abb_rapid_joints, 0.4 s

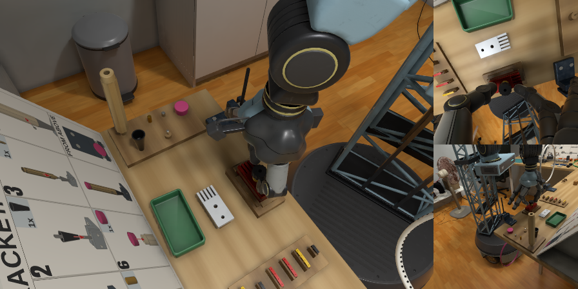R joints 22 29 -17 131 21 23 77, 441 -288 71, 0 0 -100, -69 -72 0, 34, tips 0 -30 176, 30 125 157, 0 27 178, -30 124 157. Torso joints 480. Camera 744 -207 578, -49 -28 -83, -58 81 7
MoveAbsJ [22.0,28.8,-17.2,131.0,21.2,22.7,77.1], vmax, fine, tool0;
g_MoveTo 33.8;
Set_thumb [0.0,-29.7,175.9];
Set_index [30.3,124.6,157.0];
Set_middle [0.0,27.4,177.9];
Set_ring [-30.3,124.3,156.8];
Set_torso [479.6];

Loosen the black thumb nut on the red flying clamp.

MoveAbsJ [11.0,31.1,-29.8,131.0,35.3,25.9,113.8], vmax, fine, tool0;
g_MoveTo 34.0;
Set_thumb [0.0,-29.4,175.9];
Set_index [30.3,123.8,157.2];
Set_middle [0.0,27.9,177.9];
